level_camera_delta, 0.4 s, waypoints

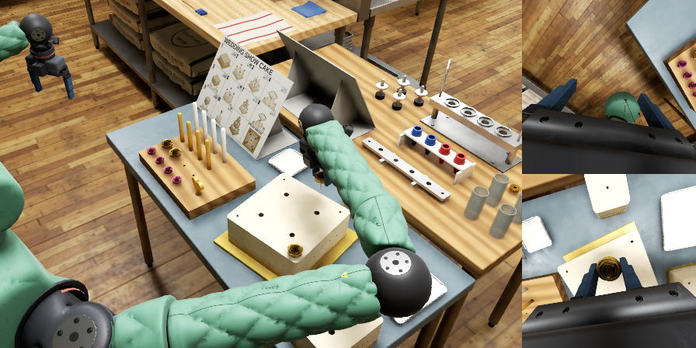R 179 936 1053, 17 98 12, 59 0 -81, 38. L -643 881 1388, 0 100 0, 95 0 -32, 110. Base. Camera 1151, 1 66 75, 100 -1 0

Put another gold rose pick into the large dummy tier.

R558530467500500500492 L500500500
